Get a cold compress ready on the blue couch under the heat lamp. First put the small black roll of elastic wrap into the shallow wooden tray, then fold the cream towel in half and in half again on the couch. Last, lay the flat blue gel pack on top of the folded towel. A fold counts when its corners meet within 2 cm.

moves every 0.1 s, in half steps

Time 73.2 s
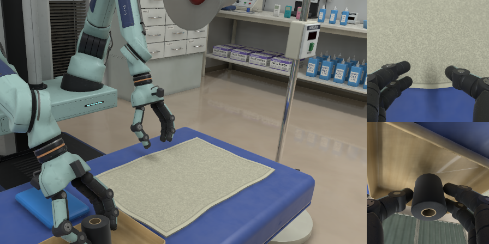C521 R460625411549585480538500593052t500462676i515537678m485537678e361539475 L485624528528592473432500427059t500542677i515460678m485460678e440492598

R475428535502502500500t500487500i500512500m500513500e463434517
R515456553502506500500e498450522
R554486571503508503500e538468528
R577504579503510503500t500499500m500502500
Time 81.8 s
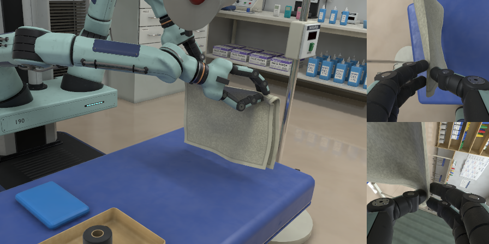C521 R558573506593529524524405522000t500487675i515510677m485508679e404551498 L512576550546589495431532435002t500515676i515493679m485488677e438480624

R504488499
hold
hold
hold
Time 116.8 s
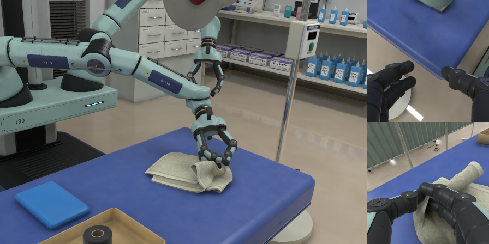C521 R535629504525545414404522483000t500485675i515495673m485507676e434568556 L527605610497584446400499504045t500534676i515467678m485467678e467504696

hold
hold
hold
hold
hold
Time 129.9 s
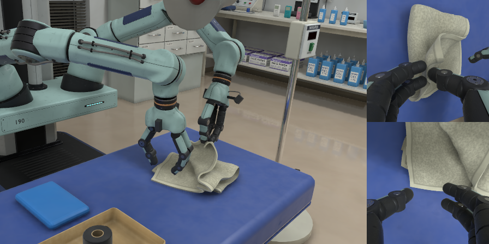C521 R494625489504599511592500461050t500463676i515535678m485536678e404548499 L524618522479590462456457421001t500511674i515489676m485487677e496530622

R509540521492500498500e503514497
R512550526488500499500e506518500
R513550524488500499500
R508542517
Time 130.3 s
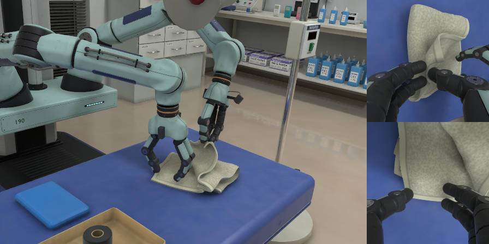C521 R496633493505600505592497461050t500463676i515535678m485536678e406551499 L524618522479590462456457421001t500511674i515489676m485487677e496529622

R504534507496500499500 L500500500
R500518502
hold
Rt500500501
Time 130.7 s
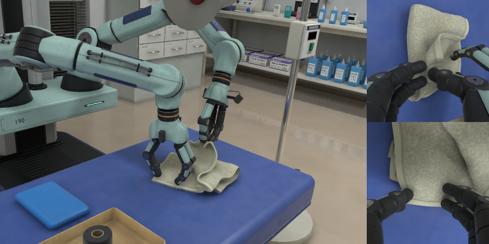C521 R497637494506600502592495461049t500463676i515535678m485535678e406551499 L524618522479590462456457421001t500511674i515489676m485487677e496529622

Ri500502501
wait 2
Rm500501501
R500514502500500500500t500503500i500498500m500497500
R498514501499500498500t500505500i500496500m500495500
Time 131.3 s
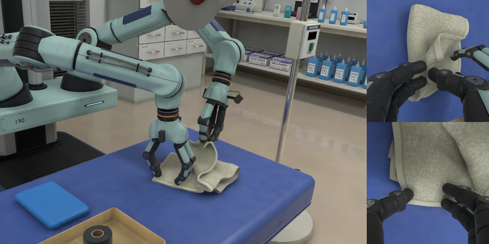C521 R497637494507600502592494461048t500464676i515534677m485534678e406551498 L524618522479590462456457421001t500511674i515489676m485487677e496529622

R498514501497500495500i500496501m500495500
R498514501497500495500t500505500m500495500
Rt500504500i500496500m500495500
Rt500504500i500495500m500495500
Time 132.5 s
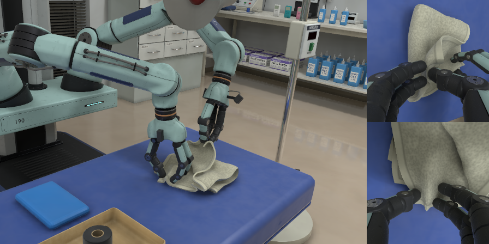C521 R497636495511599500592490461023t500477676i515526678m485519679e403550496 L524618522479590462456457421001t500511674i515489676m485487677e496529622

Rt500504500i500499500m500494499
Rt500504500m500493499
hold
Rt500504501m500494500
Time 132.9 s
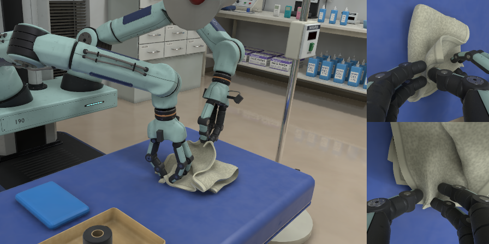C521 R498637495511599500592490461017t500481676i515526678m485515679e403550496 L524618522479590462456457421001t500511674i515489676m485487677e496529622

Rm500494499
Rt500504500m500498499
Rt500502500
Rt500509496i500492498m500490496
Rt500519491i500484495m500482493
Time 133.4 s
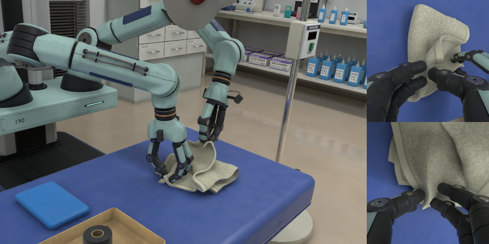C521 R498637495511599500592490461012t500485676i515525678m485514678e403550496 L524618522479590462456457421001t500511674i515489676m485487677e496529622

R496514499500500500500t500525487i500479493m500476490
hold
R496512499
Ri500487495m500478490
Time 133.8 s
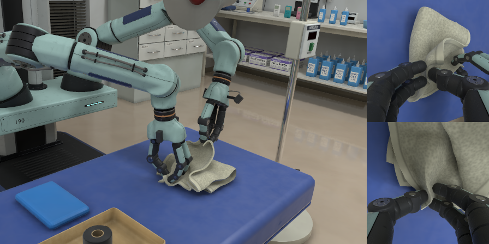C521 R498637495512599500591489461001t500490674i515517675m485511677e402550496 L524618522479590462456457421001t500511674i515489676m485487677e496529622

Rt500521489
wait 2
R494488490492482500500 L513496507501518486500
R492464482483466496500 L528490513503536472500
R492446475477458492500i500487495 L533486517503544466500
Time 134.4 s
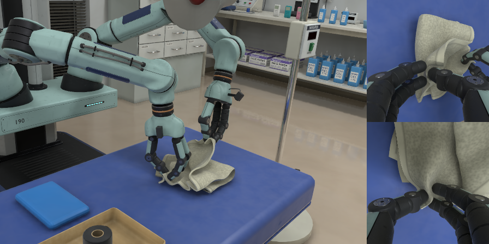C521 R497634493514599495595486473000t500490674i515516675m485511677e400546495 L527617524483592465443462427001t500511674i515489676m485487677e495528621

R494440476478458490500 L535486517503544466500
R494440474478458490500e464458487 L532488519503544464500
R495440472478460490500e462460486 L531488518501544463500
R498440468476460490500m500478490e460460488 L533486517501544463500
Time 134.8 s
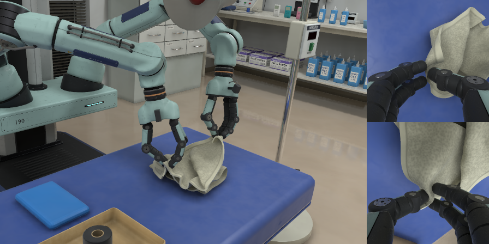C521 R496620486525595484597476509000t500491674i515516675m485510677e393537493 L535615528499595469413484454000t500511674i515489676m485488677e493525623

R502438468474462489500i500487495e459460490 L535484517501544465500
R503442464472464487500 L533484515499544465500t500479489
R503446464475468485500 L533482515499540465500e498484532
R504464476484480490500m500478490 L520488509498526477500e500492523
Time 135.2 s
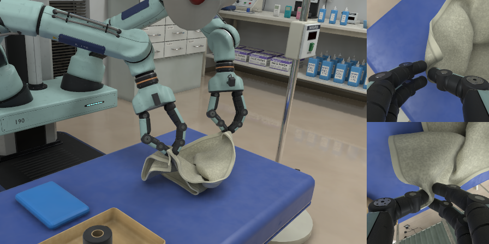C521 R497608478539589474589472536000t500491674i515516675m485510678e384529490 L543611531513593467402507482000t500511674i515490676m485488677e492521628

R502486490
Rt500521489 L502500500
R500500500500500500500i500486495
hold
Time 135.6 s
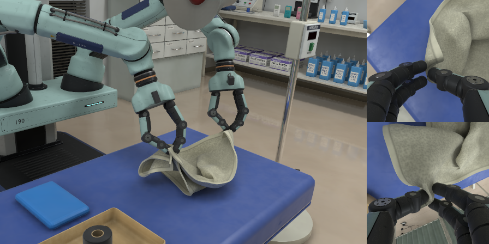C521 R497607478540588474588472538000t500491674i515516676m485510678e383529490 L543611531513593466402508484000t500511674i515490676m485488677e492520629

hold
Rm500477489
hold
hold
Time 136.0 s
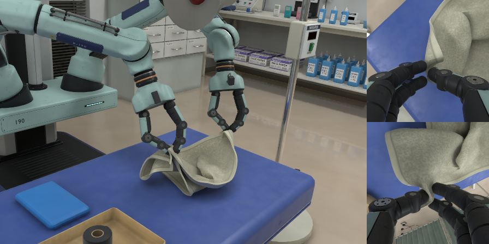C521 R497607478540588474588472538000t500491674i515516676m485510678e383529490 L543611531513593466402508483000t500511674i515490676m485488677e492520629

hold
hold
hold
hold
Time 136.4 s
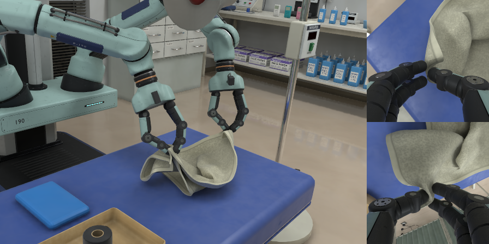C521 R497607478539588474588472538000t500491674i515516676m485510678e383529490 L543611531513593466402508483000t500511674i515490676m485488677e492520629

hold
hold
hold
hold
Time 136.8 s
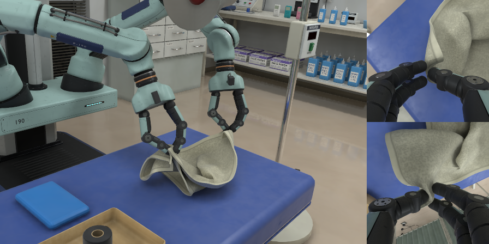C521 R497607478539588474588472538000t500491674i515516676m485510678e383529490 L543611531513593466402508483000t500511674i515490676m485488677e492520629

hold
hold
hold
hold
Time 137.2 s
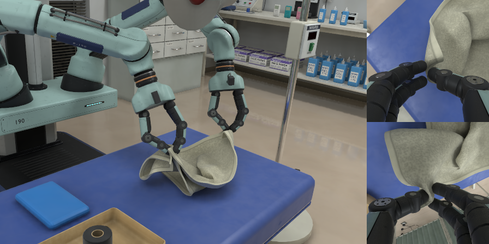C521 R497607478539588474588472538000t500491674i515516676m485510678e383529490 L543611531513593466402508483000t500511674i515490676m485488677e492520629

hold
hold
hold
hold
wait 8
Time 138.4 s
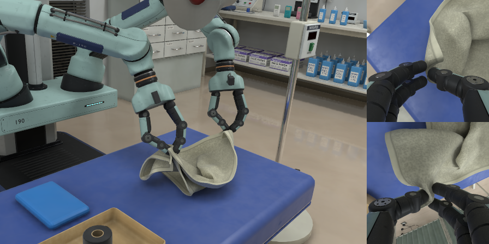C521 R497608478539588474588472538000t500491674i515516676m485510678e383529490 L543611531513593466402508483000t500511674i515490676m485488677e492520629

hold
hold
hold
hold
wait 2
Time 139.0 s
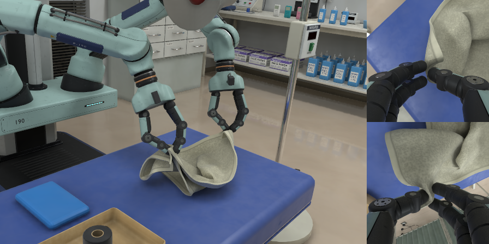C521 R497608478539588474588472538000t500491674i515516676m485510678e383529490 L543611531513593466402508483000t500511674i515490676m485488677e492520629

hold
hold
hold
hold
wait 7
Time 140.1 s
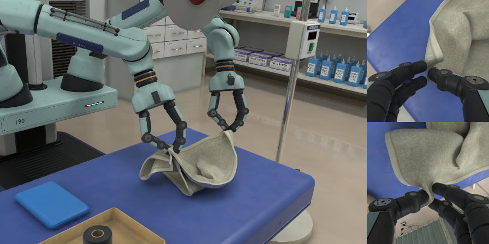C521 R497608478539588474588472538000t500491674i515516676m485510678e383529490 L543611531513593466402508483000t500511674i515490676m485488677e492520629

R502478482489488493500 L517488504496516484500
R507456463477476486500 L533474508491534471500
R510442453472472481500 L543460509485540463500
R514444454472472481500 L547456504478538464500
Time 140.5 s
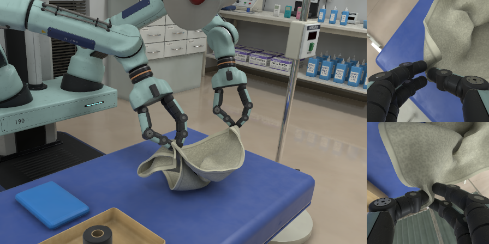C521 R499600472550581469580471553000t500491674i515516676m485510678e377525489 L549606532521588457403524501000t500511674i515490676m485488677e493518635

R512444453474472481500 L550450498473536466500
R513444456473474483500 L553442495469536467500i500515493
R515442456473478483500e467498485 L554438491467534467500
R518442461474480481500 L554436491468534465500m500519492
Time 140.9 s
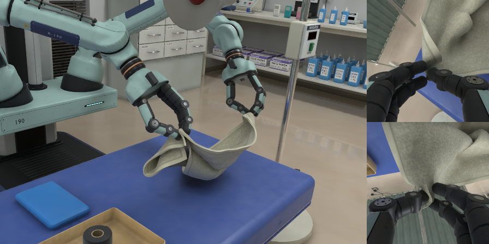C521 R502590463563569465567473569000t500492674i515516676m485510678e370523486 L558596530526574438412545516000t500511674i515490676m485488677e497523649

R518440461476482481500i500485494 L550430488471532462500i500515493
R520440464475482483500t500521489 L551428486473530458500
R521438466475484483500 L546426483478526455500e527570532
R521440466478488482500 L542426482483522452500e524566519
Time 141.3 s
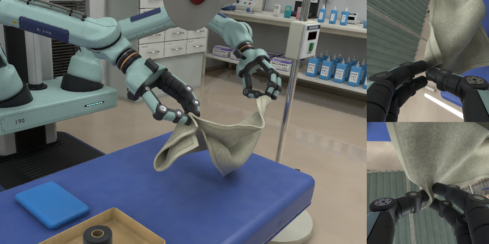C521 R506575455577553463553481583000t500492674i515516676m485510679e366523485 L570579526528550418436574523000t500511674i515490676m485489677e503536658

R522438469478490482500m500476489 L536422478488520451500e517552504
R524438469477490484500 L535424476490518450500
R524438469479490484500 L535424476490516450500t500479489
R524442471481490485500m500476488 L533428477489514452500
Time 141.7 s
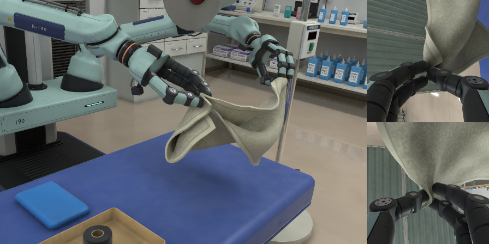C521 R512562448584538462545488589000t500492674i515516676m485510679e365524484 L577563521531533411469592523000t500511674i515491675m485489677e506546657

R515464481486494490500 L520454486493508469500
R504486493 L505484495497504487500i500514494
R498496500499500498500 L500496500
Lt500479489
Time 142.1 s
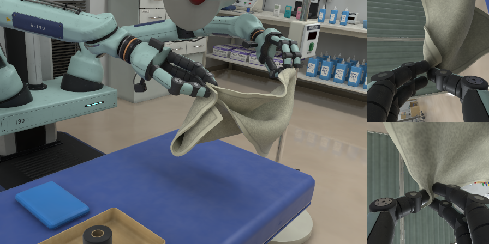C521 R513557446587532462542492590000t500492674i515516676m485510679e365525483 L580557520531526409484596522000t500510674i515494674m485489677e507550655

Lm500519492
hold
hold
hold
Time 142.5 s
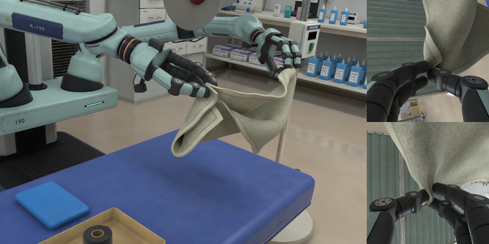C521 R513557446587532462542491590000t500492674i515516676m485510679e365526483 L580557520531526409484596522000t500510674i515494674m485489677e507550655

hold
hold
hold
hold
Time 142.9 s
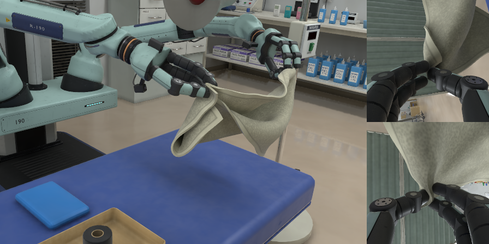C521 R513557446587532462542491590000t500492674i515516676m485510679e365526483 L580557520531526409484596522000t500510674i515494674m485489677e507550655

hold
hold
hold
hold
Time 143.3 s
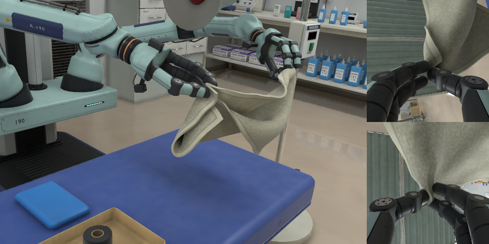C521 R513557446587532462542491590000t500492674i515516676m485510679e365526483 L580557520531526409484596522000t500510674i515494674m485489677e507550655

hold
hold
hold
hold
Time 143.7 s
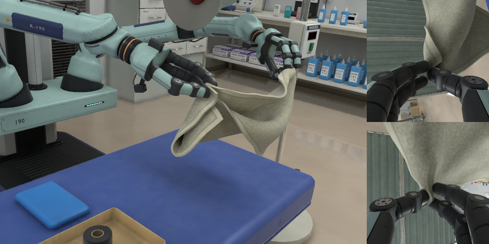C521 R513557446587532462542491590000t500492674i515516676m485510679e365526483 L580557520531526409484596522000t500510674i515494674m485489677e507550655

hold
hold
hold
R481522518504502507500 L480522515509496506500
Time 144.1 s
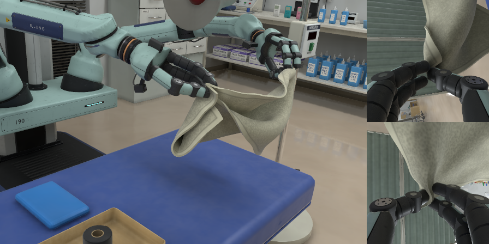C521 R513557446587532462542491590000t500492674i515516676m485510679e365526483 L580557520531526409484596522000t500510674i515494674m485489677e507550655

R462546536509502515500 L459544533519494513500
R449554545510502517500 L447552544525492517500
R450558543510502517500e473482501 L450556543525492517500
R452558544512502517500 L450558541525492517500t500478488
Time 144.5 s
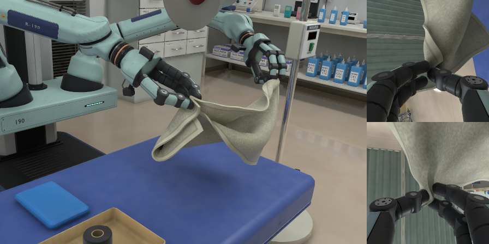C521 R505568454583543463545490589000t500492674i515516676m485510679e360521484 L571568528533542415473590534000t500510674i515495674m485489677e502535662

R452558544512502517500 L452556542524492519500
R452558544512504519500t500521488 L452556544526492519500i500511495e473448508
R450560543512504519500 L450556543527492517500m500520491
R452556544512502519500 L450556543525492517500t500479489
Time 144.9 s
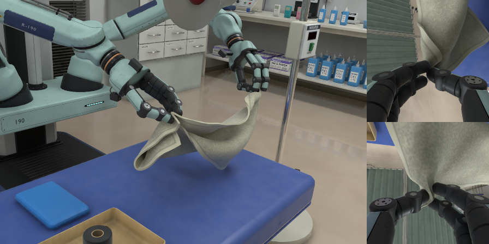C521 R494580463576555465548488587000t500492674i515516676m485510679e356517485 L561580537531560426460579547000t500509674i515496674m485488678e496524665

R450556543512502517500 L450554541523492516500i500512495
R452556544510502517500 L450556541523492514500i500512494m500521490
R449556545510504517500e491494504 L450556543523492514500t500479489
R451556545512504517500 L448554543521492514500
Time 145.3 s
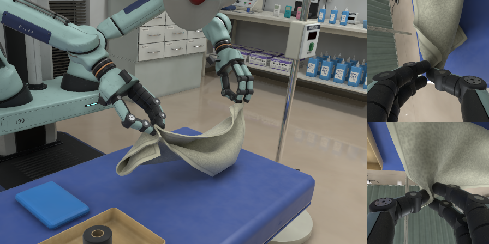C521 R484592472568566468552487585000t500492674i515516676m485510679e354515486 L550592546529573438450566555000t500508674i515496675m485488678e491515664

R449554545512504517500 L448554543519492513500m500522490
R449552545510504517500 L448552543520492511500i500512494
R449552547510504517500 L447552544518490511500t500479488e484478496
R449554547510504517500 L447552544516490510500e486480497
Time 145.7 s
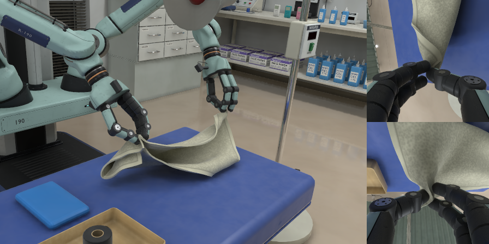C521 R473604482559576472556487582000t500492674i515516676m485510679e353514487 L539604555526583450441554560000t500508674i515496675m485488678e486509663

R449552547510504517500 L447552546516490510500e485480494
R447552546511504515500 L447550544516492508500
R447552548511504515500 L446550544516492508500
R447550546511504515500e501508494 L447550546515490508500
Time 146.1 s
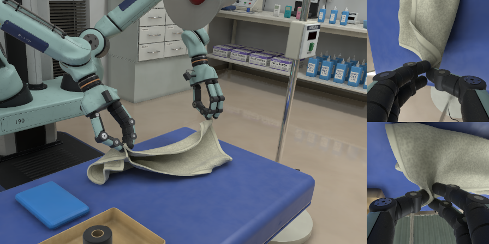C521 R462615492550583476560487579000t500492674i515516676m485510679e353513487 L528615566524589461434544561000t500508674i515496675m485488678e483505662

R449550547511504515500e504512493 L445552546515490508500
R447552546511504515500e506512493 L447552546515490508500
R449552547511504515500 L446552544515490508500
R449550547511504515500 L447552544515490508500i500512494
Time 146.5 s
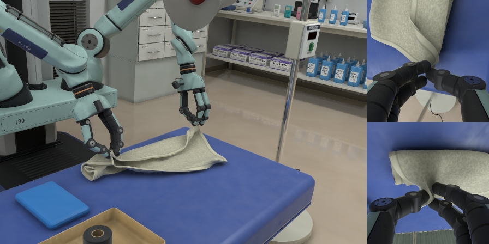C521 R451626502541589481563488576000t500492674i515515676m485510679e354516486 L517626576521594472427535559000t500506673i515498674m485488678e481503659

R452548544511504515500 L450548543515492508500
R468530529 L468530527m500522490
R487512511503502505500 L487512511i500510495
L498500501502500500500
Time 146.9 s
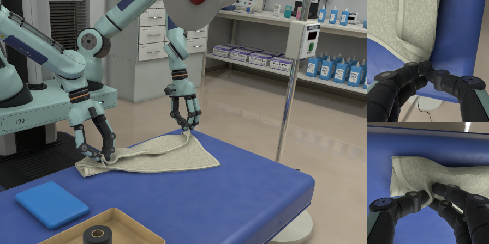C521 R444632508534593484566488575000t500492674i515515676m485510679e356517485 L510632582519596478424529559000t500506673i515498674m485489678e481503657

hold
L500500498
hold
hold
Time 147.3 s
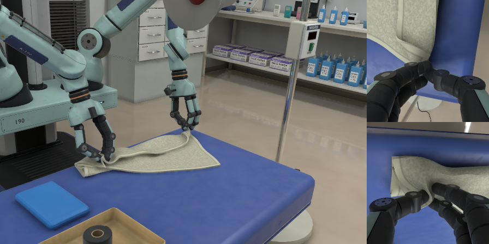C521 R444632508534593484566488574000t500492674i515515676m485510679e356517485 L510632582519596479424528559000t500506673i515498674m485489678e481503657

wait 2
Ri500503501
Ri500514502
hold
Ri500512501
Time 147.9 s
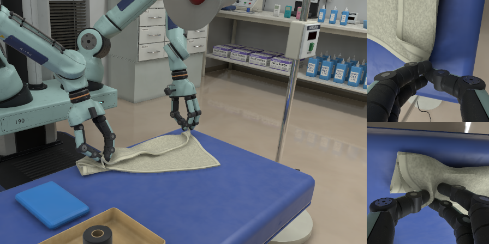C521 R444633508534593485566488574004t500492674i515527678m485511679e356517485 L510632582519596479424528559000t500506673i515498674m485489678e481503657

hold
hold
hold
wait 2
R497478503499500498500 L502492499t500484491i500507496m500519491
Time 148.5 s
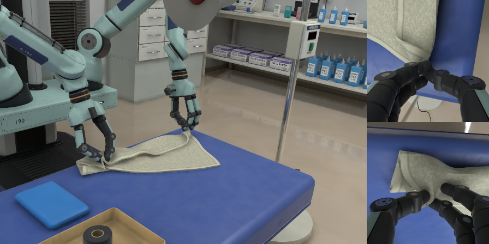C521 R444633508534593485566488574006t500493674i515532678m485511679e356517485 L510632582519596479424528559000t500506673i515498674m485489678e481503657

R496456509498500493500 L504486499502502500500t500500498i500493501m500504496
R497440512496500491500e468464519 L506480500502504500500t500519502i500482503m500487499
R503440511496500491500 L507482498502504500500t500522503i500474504m500481500
R512440511495500488500 L508482500502504500500t500525504i500477504m500480502
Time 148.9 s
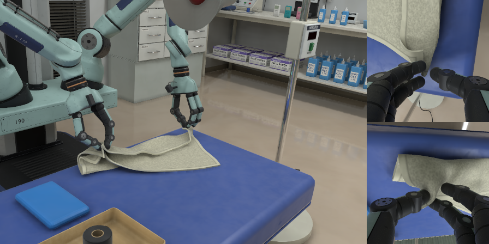C521 R444622510539590482565486575006t500493674i515532678m485511679e350510489 L512629581519596480425527561016t500520675i515483676m485480677e480502658

R520440511493500486500 L506482500t500513502m500489501
R528440511493500486500 L508482500502504500500t500505501m500497501
R532440510494500484500 L509482498502504500500
R534440511494500484500 L509482498502504500500
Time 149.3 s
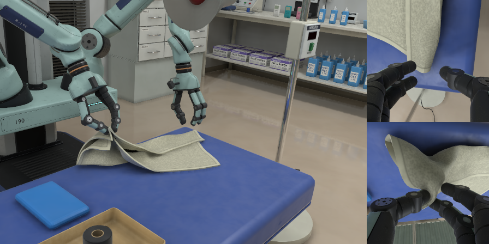C521 R450609512548585478563483576006t500493674i515532678m485511679e348504494 L513625581518597481427526563040t500532677i515470678m485469678e479501659

R533442508494500484500e494484515 L507482498502504500500
R535442509492500483500e497486514 L506482500
R531446508494500484500 L506484500502502500500
R521462505
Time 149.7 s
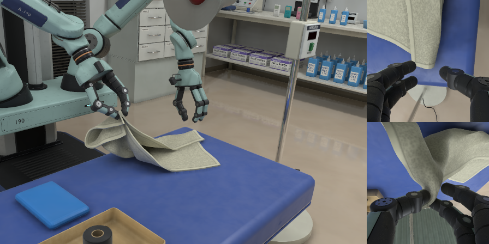C521 R456598514556579474562481576006t500493674i515532678m485511679e347500498 L514622581517597481428525565040t500532677i515470678m485470679e478500660

R508486502499500496500t500520489 L502496500
hold
L500498500
hold
